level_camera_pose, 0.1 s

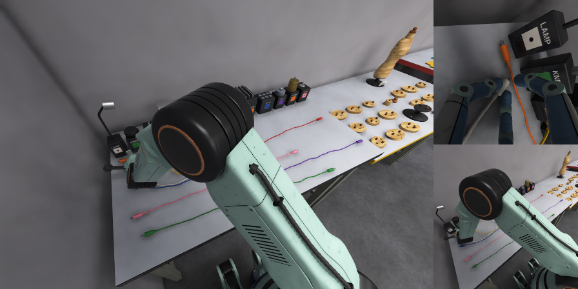R -340 572 412, -51 60 62, 49 -40 78, 18, tips 0 -13 146, 20 11 147, -13 8 146. Base. Camera 593, 0 75 67, 100 0 0
R415643353449560562549460578018t500500500i500500500m500500500 B500500500

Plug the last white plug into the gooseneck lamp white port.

R414641354449560562547460578016t500501499i501500500m501498499
